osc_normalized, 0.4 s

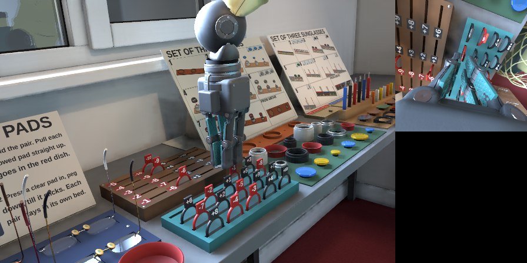R 558 -29 56, 1 0 -100, -99 10 -1, 13. Camera 198 463 294, 63 -72 -30, -77 -64 -8

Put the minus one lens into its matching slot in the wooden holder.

[0.001, 0.002, -0.089, 0.000, 0.000, 0.000, 0.77]
